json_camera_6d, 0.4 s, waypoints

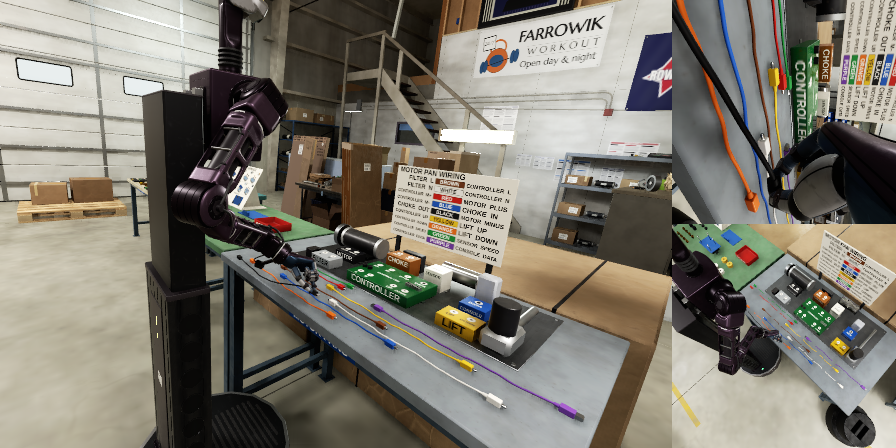R -70 186 915, 42 84 -34, 74 -10 66, 0, tips 9 33 104, 18 50 106, 5 37 56, -8 33 51, -17 33 46. Base. Camera 463, 8 -97 -24
{"arm": {"position": [-0.070, 0.186, 0.915], "rotation": [-0.526, 0.527, 0.667, 0.741, -0.100, 0.664], "gripper": 0.000, "thumb": [0.009, 0.033, 0.104], "index": [0.018, 0.050, 0.106], "middle": [0.005, 0.037, 0.056], "ring": [-0.008, 0.033, 0.051], "little": [-0.017, 0.033, 0.046]}, "base": [0.000, 0.000, 0.000]}

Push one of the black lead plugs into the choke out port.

{"arm": {"position": [-0.003, 0.180, 0.838], "rotation": [-0.557, 0.356, 0.750, 0.781, -0.083, 0.619], "gripper": 0.001, "thumb": [0.015, 0.050, 0.098], "index": [0.017, 0.031, 0.098], "middle": [0.005, 0.037, 0.053], "ring": [-0.008, 0.034, 0.048], "little": [-0.017, 0.034, 0.044]}, "base": [0.000, 0.000, 0.000]}
